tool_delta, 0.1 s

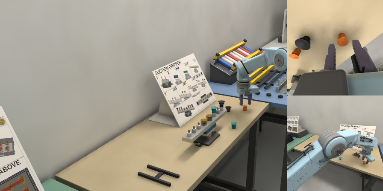R 486 669 1663, 0 100 0, 99 0 17, 34. Base. Camera 715, -2 34 94, 100 5 0

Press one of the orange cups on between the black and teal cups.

R500501511 B500500500
